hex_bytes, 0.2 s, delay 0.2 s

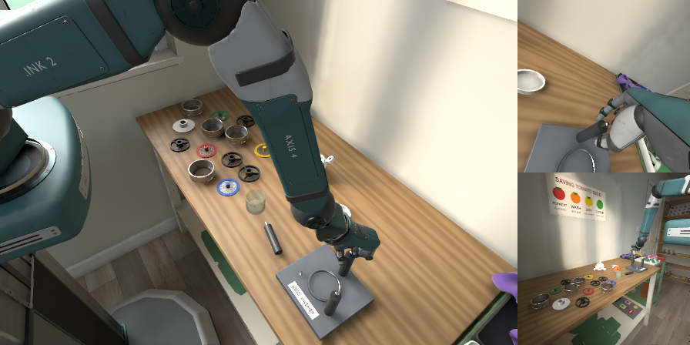R 206 615 332, 0 100 0, 100 0 2, 11, tips 6 29 124, 23 65 126, 7 45 70. Camera 718, 0 72 69, 100 0 0

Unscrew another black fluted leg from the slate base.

801800800800800800FFF7FF86E7ED81178D7EE800800800
